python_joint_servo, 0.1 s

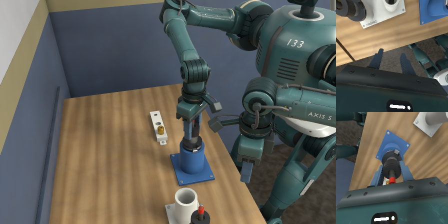R joints 107 10 -107 90 -73 77 139, 436 18 164, 0 0 -100, 89 45 0, 42. L joints 113 56 -104 107 104 -92 3, 432 261 222, -1 0 -100, -73 -69 1, 47. Torso joints 394. Base. Camera 815 621 761, -36 -72 -59, -89 46 -3
right.servo_j([1.871, 0.167, -1.864, 1.576, -1.271, 1.340, 2.431])
right.gripper.move(0.042)
left.servo_j([1.971, 0.985, -1.814, 1.872, 1.814, -1.602, 0.049])
left.gripper.move(0.047)
torso.move(0.394)
base.move(0.000, 0.000, 0.000)

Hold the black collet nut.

right.servo_j([1.895, 0.159, -1.894, 1.574, -1.243, 1.317, 2.806])
right.gripper.move(0.057)
